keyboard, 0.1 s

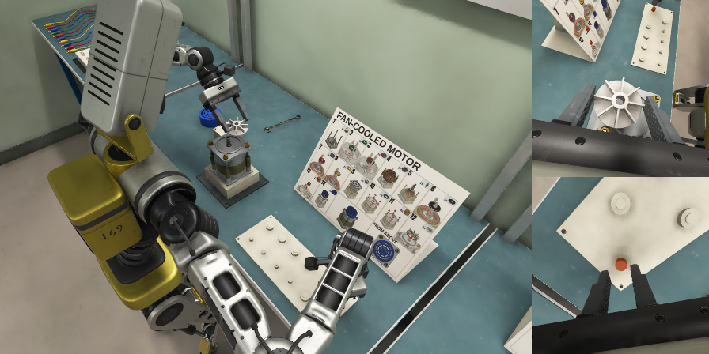R 182 812 372, 0 100 0, -20 0 98, 28. L -90 633 813, 48 72 -50, -73 1 -69, 67. Base. Camera 863, 0 73 68, 100 0 0

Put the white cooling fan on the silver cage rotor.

L> a7 s5 e1 x8
